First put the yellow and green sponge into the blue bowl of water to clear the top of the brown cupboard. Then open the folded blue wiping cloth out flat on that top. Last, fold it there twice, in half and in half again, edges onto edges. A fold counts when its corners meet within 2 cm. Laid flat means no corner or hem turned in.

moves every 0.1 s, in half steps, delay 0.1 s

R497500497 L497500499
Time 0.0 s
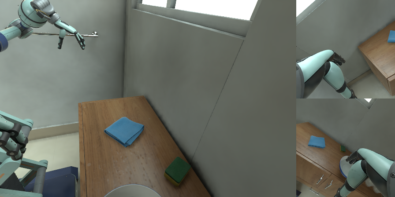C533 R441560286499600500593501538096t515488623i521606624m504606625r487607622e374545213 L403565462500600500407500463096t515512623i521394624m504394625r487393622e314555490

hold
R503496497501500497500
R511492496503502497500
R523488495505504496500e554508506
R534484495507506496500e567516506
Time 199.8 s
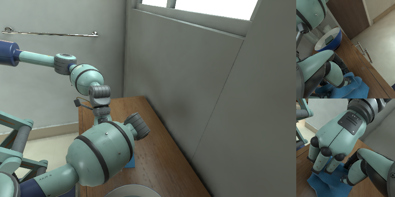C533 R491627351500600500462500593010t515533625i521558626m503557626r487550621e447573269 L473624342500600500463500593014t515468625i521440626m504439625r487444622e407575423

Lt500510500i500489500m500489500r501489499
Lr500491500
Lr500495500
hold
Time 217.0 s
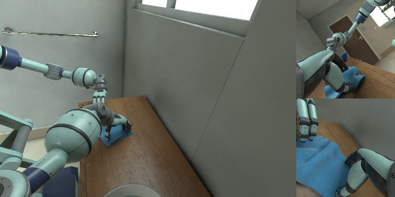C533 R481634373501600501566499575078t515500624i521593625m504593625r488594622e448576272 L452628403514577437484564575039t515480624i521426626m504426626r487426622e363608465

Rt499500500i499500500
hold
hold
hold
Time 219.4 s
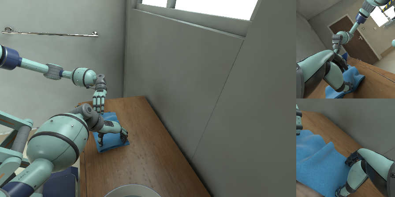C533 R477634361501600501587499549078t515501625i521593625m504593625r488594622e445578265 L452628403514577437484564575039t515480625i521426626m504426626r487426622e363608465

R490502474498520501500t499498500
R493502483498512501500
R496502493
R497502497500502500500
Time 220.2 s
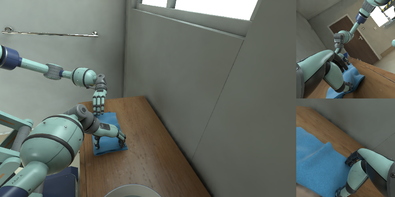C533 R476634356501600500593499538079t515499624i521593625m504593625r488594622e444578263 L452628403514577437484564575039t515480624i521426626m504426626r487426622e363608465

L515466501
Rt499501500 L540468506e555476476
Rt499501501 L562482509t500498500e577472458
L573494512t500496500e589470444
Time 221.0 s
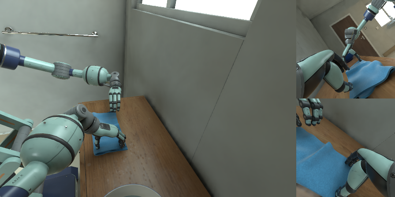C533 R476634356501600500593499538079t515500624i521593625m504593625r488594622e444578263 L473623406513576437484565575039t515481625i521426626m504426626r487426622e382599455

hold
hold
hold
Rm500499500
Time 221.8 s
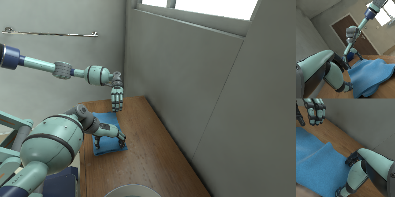C533 R476634356501600500593499538079t515500624i521593625m504593625r488594622e444578263 L474623406513577437484564575039t515481625i521426626m504426626r487426622e385598453

hold
Ri500499500
Rt500505500i500496500r500496500
Rt500510500i500494500m500497499r500494500
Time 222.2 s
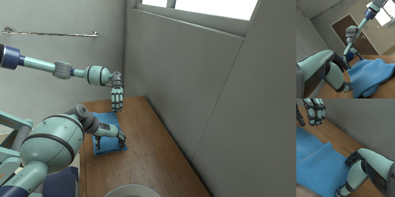C533 R476634356501600500593499538078t515500625i521593625m504593626r488594622e444578263 L474623406513577437484564575039t515481625i521426626m504426626r487426622e385598453

Rt500514500i500492500m500496499
Rt500510500m500495500r500496500
Ri500495500m500496500r500495500
Rt500502499i500496500m500495500r500494500 L496498499
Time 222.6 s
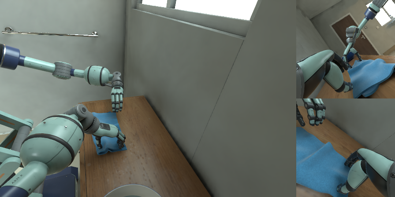C533 R476634356501600500593499538062t515511625i521586625m504589625r488587622e444578263 L474623406513577437484564575039t515481625i521426626m504426626r487426622e385598453

Rr500494500
Rm500496500r500495500
Ri500497500m500497500r500496500
Rm500497500r500497500
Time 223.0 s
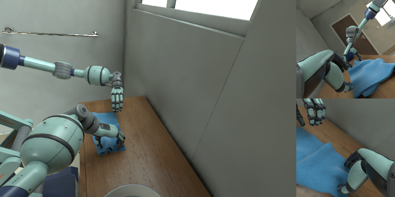C533 R476634356501600500593499538058t515511624i521583625m504585625r488580622e444578263 L474624406513577437484564575039t515481625i521426626m504426626r487426622e385598453

Rr500497500
Rm500498500
hold
hold
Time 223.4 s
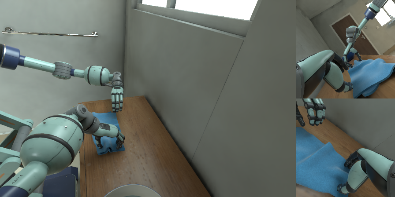C533 R476634356501600500593499538056t515511624i521582625m504583625r488577622e444578263 L474624406513577437484564575039t515481625i521426626m504426626r487426622e385598453

Rt500498500i500502500m500501500r499503500 L496510499
Rt500492501i500508501m500507501r499512500 L496526499
Rt500488500i500513500m500511500r500517500 L493528498
Rt500488500i500512500m499511500r500515499 L493520498
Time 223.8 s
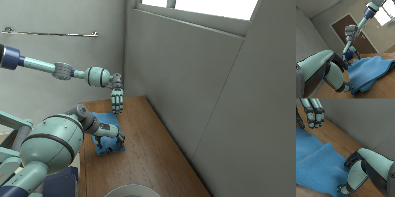C533 R476634356501600500593499538064t515507625i521586626m504587625r487584622e444578263 L475627407513577437484564575039t515481625i521426626m504426626r487426622e385599452

Rt500491499i500509499m499509499
Rt500493499i500506499m499506500 L495504497
Rm500504500r500501500
Rt501496500
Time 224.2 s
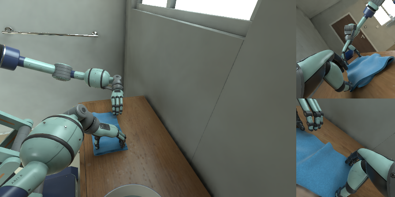C533 R476634356501600500593499538084t515498624i521597625m504597625r487596621e444578263 L475629407513577437484564575036t515478624i521426626m504426626r487426622e386599451

Lt499504500
Rm500501500 L493500498
Rt501500500i500499500r500499500 Lt499505500
Rt500506501i500495501m500498500r500496500
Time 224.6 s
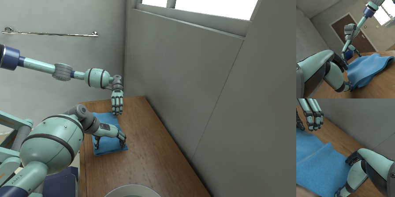C533 R476634356501600500593499538087t515496624i521598625m504597625r487596621e444578263 L475629407513577437484564575036t515478624i521426626m504426626r487426622e386599451

Rt500511501i500493501m500497500r500495500 Lt499505501
Rt500514501i500492501m500496500 Lt499506501
Rt500510501r500497500
Rt500505500i500496500m500497500r500497500
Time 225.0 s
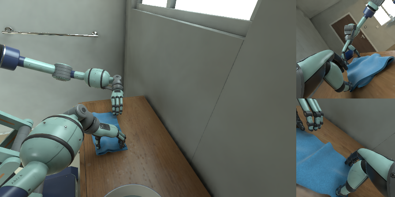C533 R476634356501600500593499538072t515506625i521591626m504594625r487591621e444578263 L475629407513577437484564575037t515478624i521426626m504426626r487426622e386599451

Rt500501500r500496500 Lt499506501
Rt500499500i500499500 Lt499507501
Rm500498501r500497500
Rt500498500
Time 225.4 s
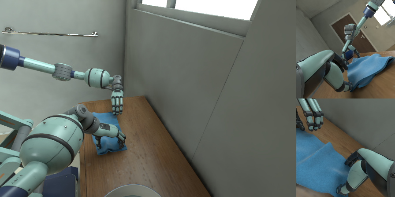C533 R476634356501600500593499538069t515507625i521590626m504592625r487587621e444578263 L475629407513577437484564575037t515479624i521426626m504426626r487426622e386599451

Rt500498499m500499500 Lt500507501
hold
Rt500498500 Lt500508501
Rt500499500m500499500r500499500 Lt499508500
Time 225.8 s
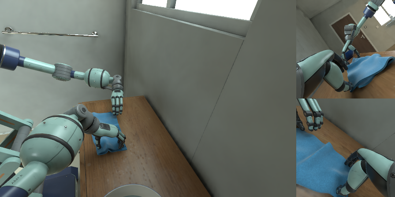C533 R476634356501600500593499538070t515506625i521589626m504591625r487586621e444578263 L475629407513577437484564575038t515479625i521426626m504426626r487426622e386599451

Ri500499500
Lt499508500
hold
Lt499508500
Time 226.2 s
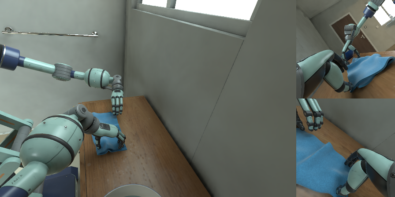C533 R476634356501600500593499538070t515505625i521589626m504591625r487585621e444578263 L475629407513577437484564575038t515480624i521426626m504426626r487426622e386599451

L492502501
L487502506
L485502511t500508501
L481502512
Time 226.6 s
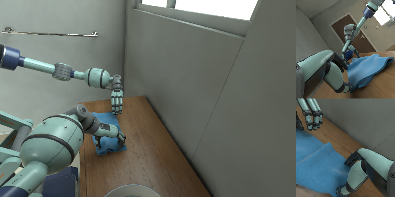C533 R476634356501600500593499538070t515505625i521589626m504591625r487585621e444578263 L474629407513577437484564575039t514480624i521426626m504426626r487426622e385599451

L482502510
Rt500499500 L483504512
L486504509
L489502506t501508501
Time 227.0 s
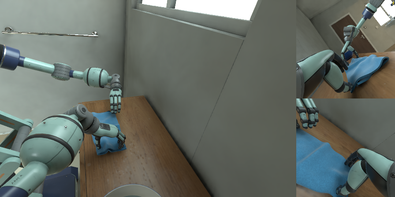C533 R476634356501600500593499538070t515505625i521589626m504591625r487585621e444578263 L472629410514577437484564575038t514480624i521426626m504426626r487426622e383600453

hold
Lt502509501
hold
hold
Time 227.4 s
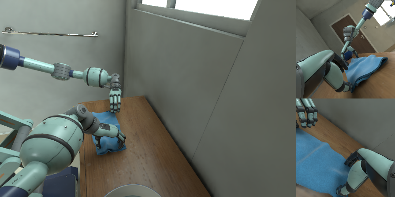C533 R476634356501600500593499538070t515505625i521589626m504591625r487585621e444578263 L471629410514577437485564575038t514480624i521426626m504426626r487426622e382600454

L498502494
L502502487
L505502484
L507504481
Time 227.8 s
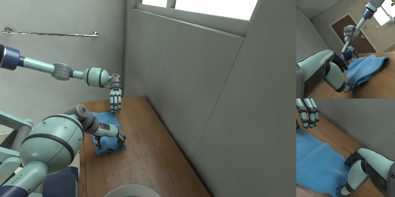C533 R476634356501600500593499538070t515505625i521589626m504591625r487585621e444578263 L472628409513577437484564575040t516482625i521426626m504426626r487426622e383600453

L507504481
L505506482t499506500
L505506482t498505500
L505504484t497505500
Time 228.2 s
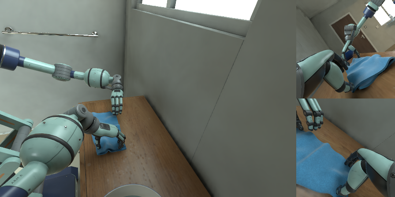C533 R476634356501600500593499538070t515505625i521589626m504591625r487585621e444578263 L474628406513577437484564575041t518482625i521426626m504426626r487426622e385600451

L502504487t497505500
Lt496505500
Lt497504500
Lt497504500
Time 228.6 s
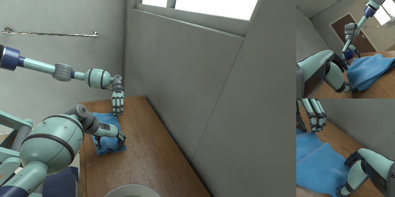C533 R476634356501600500593499538070t515505625i521589626m504591625r487585621e444578263 L476629405513577437484564575040t516481624i521426626m504426626r487426622e387599449

Lt497504500
hold
Lt497504501
hold
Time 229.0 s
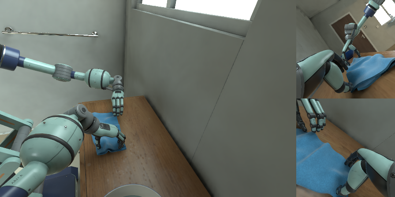C533 R476634356501600500593499538070t515505625i521589626m504591625r487585621e444578263 L476629405513577437484564575039t515481624i521426626m504426626r487426622e387599449

hold
hold
hold
Lt498505500
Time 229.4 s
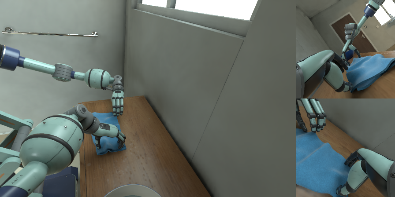C533 R476634356501600500593499538070t515505625i521589626m504591625r487585621e444578263 L476629405513577437484564575039t515480625i521426626m504426626r487426622e387599449

hold
hold
L496502495
L499502490
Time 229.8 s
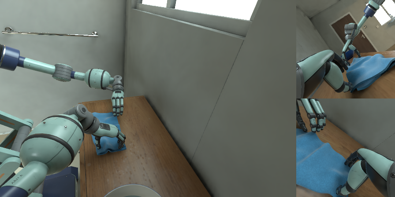C533 R476634356501600500593499538070t515505625i521589626m504591625r487585621e444578263 L476629405513577437484564575039t515480624i521426626m504426626r487426622e387599449

L500502487
L500500487t499505500
L496484495
L494464500500498500500e514478498
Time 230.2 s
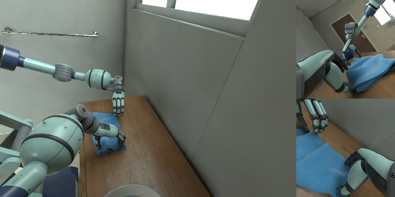C533 R476634356501600500593499538070t515505625i521589626m504591625r487585621e444578263 L477628403513577437484564575040t514481624i521426626m504426626r487426622e388599448

L490462503503490501500e497484518
L485472507506482504500t501497500
L481486506509474508500t502496500
L482490504511470509500t502496500
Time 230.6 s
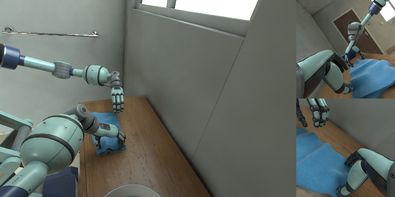C533 R476634356501600500593499538070t515505625i521589626m504591625r487585621e444578263 L475622404517579441476561575042t514484624i521426626m504426626r487426622e383598455

L487492500508480506500
L494494500503492501500
L497498499t500499500
hold
